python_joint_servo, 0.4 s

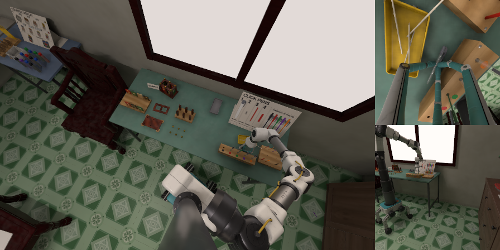R joints 68 23 -113 58 -89 60 21, 510 -134 774, -14 -4 -99, -94 -29 15, 4, tips 0 -12 199, 5 3 199, -5 5 199. Torso joints 540. Base. Head 39 69. Camera 19 28 2039, 28 23 -93, 63 -78 0
arm.servo_j([1.180, 0.404, -1.975, 1.011, -1.548, 1.052, 0.362])
arm.gripper.move(0.004)
arm.move_thumb(0.000, -0.012, 0.199)
arm.move_index(0.005, 0.003, 0.199)
arm.move_middle(-0.005, 0.005, 0.199)
torso.move(0.540)
base.move(0.000, 0.000, 0.000)
head.move(0.683, 1.200)

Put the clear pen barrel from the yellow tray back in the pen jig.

arm.servo_j([1.175, 0.335, -1.980, 1.032, -1.570, 1.056, 0.459])
arm.gripper.move(0.000)
arm.move_thumb(0.000, -0.007, 0.198)
arm.move_index(0.000, 0.000, 0.197)
arm.move_middle(0.001, 0.000, 0.196)
